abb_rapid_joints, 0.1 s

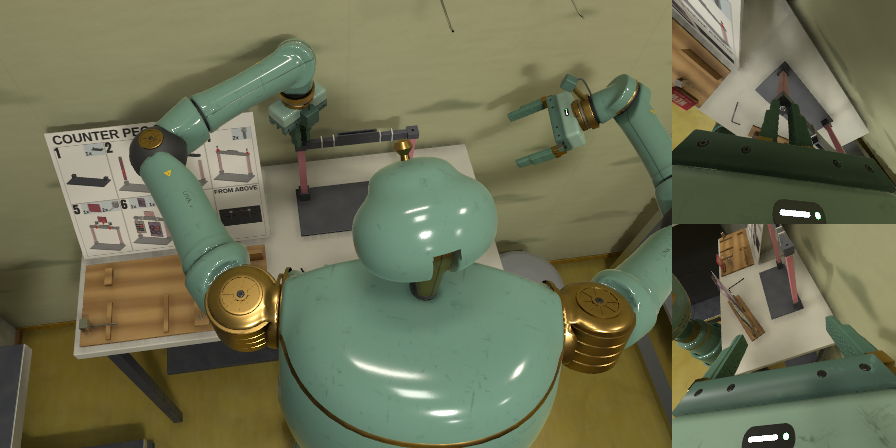R joints 77 50 -70 70 -78 94 70, 543 -237 230, -5 82 -57, 100 5 0, 110. L joints 98 40 -89 91 129 -113 -46, 520 214 230, 0 -1 -100, 73 -69 0, 14. Torso joints 357. Base. Camera -277 90 1232, 51 3 -86, 6 -100 0
T_ROB_R: MoveAbsJ [76.6,50.4,-69.7,69.8,-77.5,94.4,70.4], vmax, fine, tool0;
T_ROB_R: g_MoveTo 110.0;
T_ROB_L: MoveAbsJ [97.7,39.9,-88.6,90.7,128.6,-112.8,-45.5], vmax, fine, tool0;
T_ROB_L: g_MoveTo 13.9;
Set_torso [357.3];
Set_base [0.0,0.0,0.0];

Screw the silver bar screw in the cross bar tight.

T_ROB_L: MoveAbsJ [99.7,39.9,-91.4,90.8,128.9,-110.5,-31.5], vmax, fine, tool0;
Set_base [-0.1,0.1,0.0];
